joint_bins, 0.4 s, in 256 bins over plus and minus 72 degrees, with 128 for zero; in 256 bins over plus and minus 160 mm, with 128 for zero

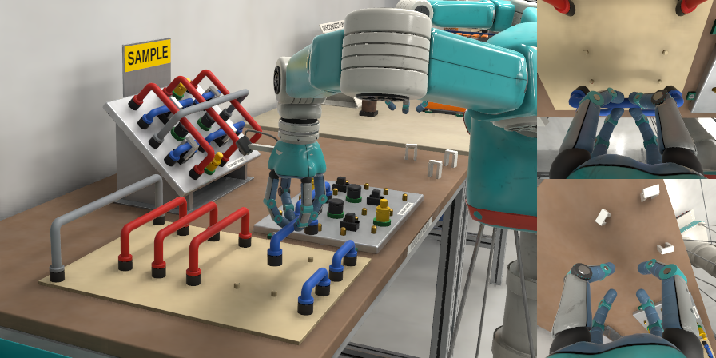R joints 56 92 -47 120 100 -91 -60, 371 -400 145, 0 0 -100, -23 97 0, 45, tips 0 -29 123, 29 0 123, 0 30 123, -30 0 123. L joints 79 91 -81 130 -86 75 11, 346 347 91, 0 0 -100, 71 -70 0, 15, tips 0 13 121, 14 0 121, 0 -15 121, -14 0 121. Torso joints 434. Base. Camera -67 1396 477, 38 -88 -27, -91 -41 3

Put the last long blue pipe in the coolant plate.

128 128 128 128 128 128 128 91 128 128 128 128 128 128 128 128 128 128 128 128 136 113 134 131 132 136 147 1 128 128 128 128 128 128 128 128 128 128 128 128 128 128 128 128
